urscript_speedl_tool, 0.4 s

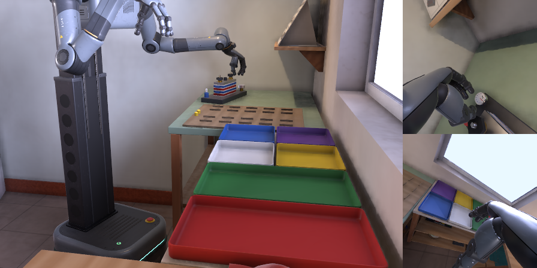R -152 36 1280, 0 100 0, 88 0 -47, 96, tips 17 -13 122, 29 106 123, 6 107 125, -18 107 121. L 192 273 2110, 0 100 0, -77 0 -63, 24, tips 14 -31 121, 26 -73 125, 6 -70 124, -14 -43 56. Base. Camera 1198, 0 28 96, 100 0 0

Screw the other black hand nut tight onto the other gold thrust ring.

speedl(in_tool([-0.001, 0.000, 0.001, 0.00, 0.00, 0.00]), a=5) # right
rq_move(0) # right
set_thumb([0.000, 0.000, 0.000]) # right
set_index([0.000, 0.000, 0.000]) # right
set_middle([0.000, 0.000, 0.000]) # right
set_ring([0.000, 0.000, 0.000]) # right
speedl(in_tool([-0.032, 0.081, 0.001, 0.00, 0.00, 0.00]), a=5) # left
rq_move(160) # left
set_thumb([0.008, 0.016, 0.002]) # left
set_index([0.000, 0.000, 0.000]) # left
set_middle([0.000, 0.000, 0.000]) # left
set_ring([0.000, 0.000, 0.000]) # left
set_base([0.001, 0.000, -0.013])
